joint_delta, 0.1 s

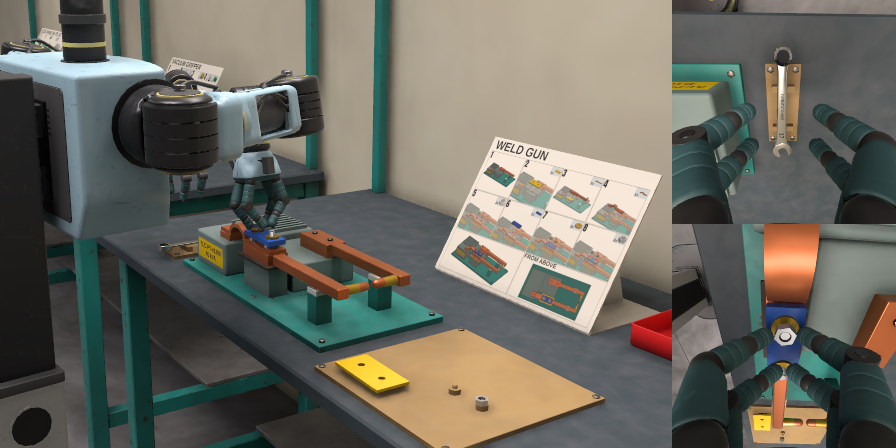R joints 90 -17 -99 58 -87 91 -103, 435 117 131, -1 -17 -99, 100 -4 0, 19, tips 18 -17 130, 19 19 132, -19 10 128, -19 -9 128. L joints 107 79 -116 101 -91 79 106, 449 425 130, 3 3 -100, 11 99 3, 49, tips 19 33 131, 19 -32 131, -19 -32 131, -19 33 131. Torso joints 765. Base. Camera -523 -1290 611, 60 75 -27, 78 -63 1

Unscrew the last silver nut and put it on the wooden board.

R484497517465542511858499t500501500i500500500m500502500r500498500 L500500500499500500499501t500500500i500500500m500500500r500500500 B500500500
